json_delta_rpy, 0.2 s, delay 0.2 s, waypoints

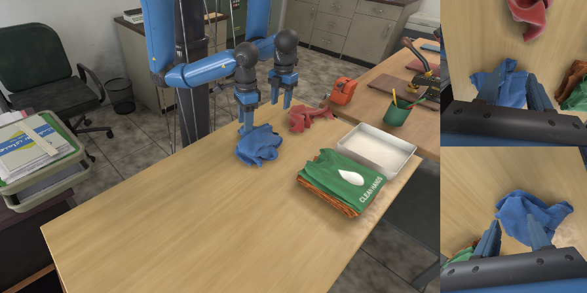R 340 -118 143, 10 -2 -99, -89 45 -10, 46. L 339 75 142, 10 0 -100, 100 -1 10, 45. Base. Camera 794 -645 650, -55 50 -66, 67 74 0

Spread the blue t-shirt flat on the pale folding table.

{"right": {"position": {"x": 12.5, "y": -6.5, "z": -13.2}, "rotation": {"roll": 0.8, "pitch": 1.2, "yaw": -15.8}, "grip": 0.45}, "left": {"position": {"x": 4.6, "y": -5.0, "z": -13.8}, "rotation": {"roll": 0.0, "pitch": 0.1, "yaw": 0.0}, "grip": 0.45}, "base": {"forward": 0.0, "left": -0.4, "turn_left": 0.0}}
